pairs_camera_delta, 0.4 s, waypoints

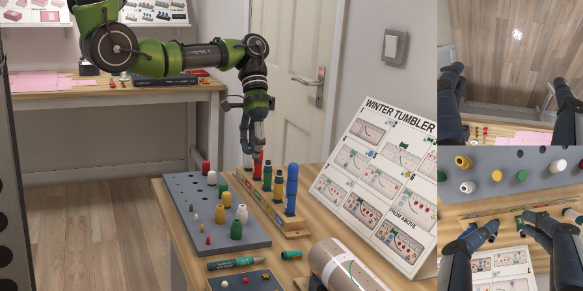R 83 11 1118, -3 93 35, -22 -35 91, 34, tips 0 -25 145, 12 25 146, -12 25 146. L -478 -364 1859, -2 94 33, -93 10 -35, 126, tips 0 75 145, 12 -74 147, -12 -74 147. Base. Camera 519, 2 -94 -33

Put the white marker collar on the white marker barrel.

R: position x=-26 y=+94 z=-76 rotation rx=+1.4 ry=-16.8 rz=-6.1 grip=-2 thumb thumb_x=+0 thumb_y=+0 thumb_z=+0 index index_x=+0 index_y=-2 index_z=+0 middle middle_x=+0 middle_y=-2 middle_z=+0 | L: position x=+0 y=+0 z=+0 rotation rx=+0.1 ry=+0.0 rz=+0.0 | base forward=+0 left=+0 turn_left=+0.0
